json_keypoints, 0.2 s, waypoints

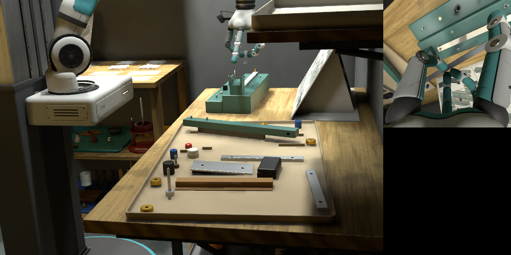R 526 274 163, -2 0 -100, 99 13 -2, 11, tips 0 -13 133, 101 -33 138, 8 11 133, -8 11 133, -106 -34 135. Base. Camera 761 -1383 438, -24 93 -29, 97 23 -6
{"arm": {"points": [527.8, 274.8, 283.4, 510.7, 272.4, 163.7, 541.0, 276.4, 163.2], "thumb": [0.0, -12.8, 133.4], "index": [101.0, -33.0, 138.1], "middle": [7.7, 11.0, 132.7], "ring": [-8.0, 11.1, 132.6], "little": [-105.9, -34.4, 135.5]}, "base": [0.0, 0.0, 0.000]}

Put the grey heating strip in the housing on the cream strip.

{"arm": {"points": [525.4, 338.0, 286.2, 512.5, 339.0, 166.5, 532.5, 339.0, 166.0], "thumb": [0.0, -8.9, 130.1], "index": [101.1, -33.0, 138.0], "middle": [6.8, 8.4, 131.5], "ring": [-8.7, 8.8, 131.5], "little": [-107.7, -35.1, 134.3]}, "base": [-0.1, 0.1, 0.001]}
